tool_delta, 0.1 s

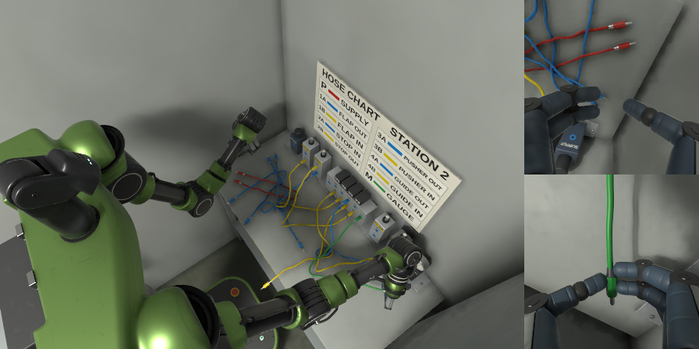R 311 1233 257, 0 100 0, 26 0 97, 7, tips 0 -13 128, 12 10 130, -12 11 130. L -171 1109 819, 0 100 0, -74 0 67, 24, tips 0 21 130, 12 -20 131, -12 -20 131. Base. Camera 1277, -8 85 52, 100 10 0

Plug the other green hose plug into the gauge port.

R500501490501500487493t500505498i500496498m500496498 L500500500500500500501t500500500i500500500m500500500
